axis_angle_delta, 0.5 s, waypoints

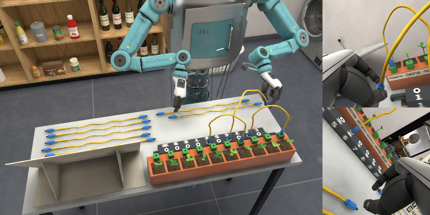R 368 -227 77, 12 -31 -94, 97 -17 18, 13, tips 15 27 124, 15 66 125, 6 44 74. L 479 166 128, 49 -18 -85, -82 -42 -39, 3, tips 15 -32 123, 18 -56 125, 7 -45 62. Base. Camera 1208 -446 987, -68 12 -72, 19 98 -1

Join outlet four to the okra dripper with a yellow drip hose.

right position: 0.0 0.0 0.0; gripper: 1.3; thumb: 0.0 0.0 0.0; index: 0.0 0.0 0.0; middle: 0.0 0.0 0.0
left position: 0.8 -0.7 0.7; rotation: -0.69 -0.17 0.70 18.3; gripper: 0.0; thumb: 0.3 -1.6 -0.6; index: 0.1 1.6 -0.7; middle: 0.0 0.1 0.1
